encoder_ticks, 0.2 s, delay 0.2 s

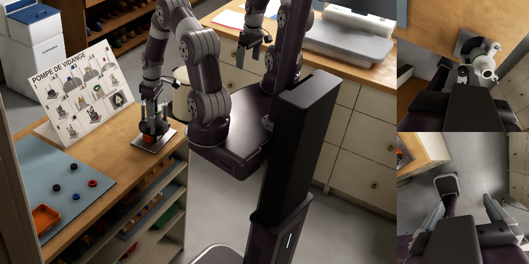R joints 28 -7 28 126 0 33 -29, 279 -307 310, 0 0 -100, 0 -100 0, 94. L joints -18 26 38 90 0 25 43, 421 71 177, 0 0 -100, 42 -91 0, 25. Torso joints 888. Base. Camera -576 998 1159, 50 -61 -62, -74 -67 6
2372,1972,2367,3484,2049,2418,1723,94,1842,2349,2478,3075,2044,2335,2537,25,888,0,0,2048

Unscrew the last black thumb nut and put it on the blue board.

2371,1972,2368,3483,2049,2418,1724,94,1844,2346,2475,3079,2054,2337,3097,0,888,0,0,2048
